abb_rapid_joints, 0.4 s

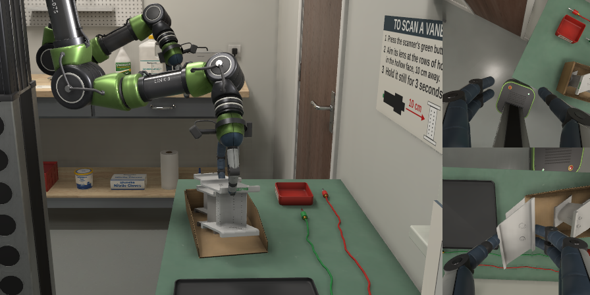R joints 18 2 101 -38 -87 -113, 457 -413 1018, 0 -1 -100, -3 100 -1, 52, tips 0 -34 145, 12 35 147, -12 35 147. L joints -4 -21 138 33 -90 112, 375 148 1121, 23 6 -97, 26 -97 0, 72, tips 0 45 146, 12 -44 147, -12 -44 147. Torso joints 837. Base. Camera 326 -1427 1397, 11 95 -28, 99 -11 0
T_ROB_R: MoveAbsJ [17.7,1.6,100.7,-37.8,-86.9,-112.8], vmax, fine, tool0;
T_ROB_R: g_MoveTo 51.6;
T_ROB_R: Set_thumb [0.0,-34.0,144.8];
T_ROB_R: Set_index [11.5,34.9,146.6];
T_ROB_R: Set_middle [-11.5,34.7,146.7];
T_ROB_L: MoveAbsJ [-4.5,-20.9,138.1,33.1,-89.6,112.3], vmax, fine, tool0;
T_ROB_L: g_MoveTo 72.0;
T_ROB_L: Set_thumb [0.0,45.3,145.8];
T_ROB_L: Set_index [11.5,-43.6,146.7];
T_ROB_L: Set_middle [-11.5,-44.0,146.8];
Set_torso [836.6];
Set_base [0.0,0.0,0.0];

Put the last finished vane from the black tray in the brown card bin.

T_ROB_R: MoveAbsJ [4.7,-0.1,102.6,-39.8,-93.4,-104.8], vmax, fine, tool0;
T_ROB_R: g_MoveTo 36.8;
T_ROB_R: Set_thumb [0.0,-6.9,136.4];
T_ROB_R: Set_index [11.5,12.1,140.7];
T_ROB_R: Set_middle [-11.5,10.9,140.8];
T_ROB_L: MoveAbsJ [-4.4,-21.0,138.1,33.1,-89.5,112.2], vmax, fine, tool0;
T_ROB_L: g_MoveTo 72.3;
T_ROB_L: Set_thumb [0.0,45.7,146.0];
T_ROB_L: Set_index [11.5,-44.3,146.5];
T_ROB_L: Set_middle [-11.5,-44.3,146.8];
Set_base [0.0,-0.1,0.0];
